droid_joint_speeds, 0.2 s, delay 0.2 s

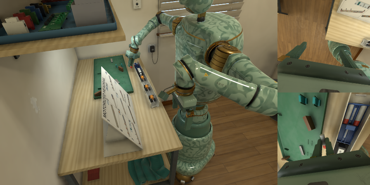R joints 91 89 -109 122 81 -65 126, 393 -418 65, 32 0 -95, -87 -40 -29, 13. L joints 107 91 -84 133 147 -128 89, 310 384 247, 0 1 -100, 0 -100 -1, 110. Torso joints 342. Base. Camera 539 814 735, -13 -78 -61, -98 21 -6

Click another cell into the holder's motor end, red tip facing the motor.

[0.25, 0.42, -0.39, 0.16, -0.31, 0.27, 0.30, 1.00, -0.03, 0.00, 0.01, 0.00, -0.03, 0.03, -0.02, 0.00, 0.005, 0.000, 0.000, 0.00]
